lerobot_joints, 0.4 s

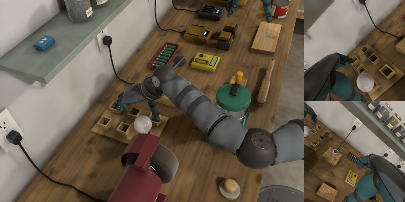R joints 121 42 -74 114 -89 103 -108, 392 -103 341, 0 0 -100, 100 0 0, 96, tips 15 -12 123, 21 106 124, 4 106 125, -13 107 122, -28 104 102. L joints 87 41 -77 68 73 -63 18, 618 218 153, 0 -1 -100, -98 17 0, 96, tips 15 12 123, 21 -106 124, 4 -106 125, -13 -107 122, -28 -104 102. Torso joints 779. Camera 306 705 786, 34 -61 -72, -90 -42 -7
{"right_j1.pos": 121.3, "right_j2.pos": 41.6, "right_j3.pos": -74.2, "right_j4.pos": 114.4, "right_j5.pos": -89.1, "right_j6.pos": 102.6, "right_j7.pos": -107.7, "right_grip.pos": 100, "right_thumb_x.pos": 14.9, "right_thumb_y.pos": -11.9, "right_thumb_z.pos": 123.1, "right_index_x.pos": 21.1, "right_index_y.pos": 105.6, "right_index_z.pos": 124.2, "right_middle_x.pos": 3.9, "right_middle_y.pos": 106.2, "right_middle_z.pos": 125.3, "right_ring_x.pos": -12.6, "right_ring_y.pos": 106.7, "right_ring_z.pos": 121.6, "right_little_x.pos": -28.2, "right_little_y.pos": 104.3, "right_little_z.pos": 102.2, "left_j1.pos": 86.8, "left_j2.pos": 40.6, "left_j3.pos": -77.1, "left_j4.pos": 67.9, "left_j5.pos": 72.7, "left_j6.pos": -63.2, "left_j7.pos": 18.4, "left_grip.pos": 100, "left_thumb_x.pos": 15.1, "left_thumb_y.pos": 12.0, "left_thumb_z.pos": 123.1, "left_index_x.pos": 21.1, "left_index_y.pos": -105.7, "left_index_z.pos": 124.2, "left_middle_x.pos": 4.0, "left_middle_y.pos": -106.2, "left_middle_z.pos": 125.3, "left_ring_x.pos": -12.5, "left_ring_y.pos": -106.9, "left_ring_z.pos": 121.5, "left_little_x.pos": -28.1, "left_little_y.pos": -104.4, "left_little_z.pos": 102.2, "t1.pos": 779.2}

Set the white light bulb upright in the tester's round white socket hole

{"right_j1.pos": 121.3, "right_j2.pos": 41.6, "right_j3.pos": -74.2, "right_j4.pos": 114.4, "right_j5.pos": -89.1, "right_j6.pos": 102.6, "right_j7.pos": -107.7, "right_grip.pos": 100, "right_thumb_x.pos": 14.9, "right_thumb_y.pos": -11.9, "right_thumb_z.pos": 123.1, "right_index_x.pos": 21.1, "right_index_y.pos": 105.6, "right_index_z.pos": 124.3, "right_middle_x.pos": 3.9, "right_middle_y.pos": 106.2, "right_middle_z.pos": 125.3, "right_ring_x.pos": -12.6, "right_ring_y.pos": 106.7, "right_ring_z.pos": 121.6, "right_little_x.pos": -28.2, "right_little_y.pos": 104.3, "right_little_z.pos": 102.2, "left_j1.pos": 85.1, "left_j2.pos": 40.8, "left_j3.pos": -77.3, "left_j4.pos": 67.9, "left_j5.pos": 72.0, "left_j6.pos": -61.5, "left_j7.pos": 18.5, "left_grip.pos": 88, "left_thumb_x.pos": 15.1, "left_thumb_y.pos": 1.0, "left_thumb_z.pos": 124.1, "left_index_x.pos": 21.1, "left_index_y.pos": -94.7, "left_index_z.pos": 125.2, "left_middle_x.pos": 4.0, "left_middle_y.pos": -94.1, "left_middle_z.pos": 125.3, "left_ring_x.pos": -12.5, "left_ring_y.pos": -94.7, "left_ring_z.pos": 121.6, "left_little_x.pos": -28.1, "left_little_y.pos": -95.4, "left_little_z.pos": 106.2, "t1.pos": 779.2}
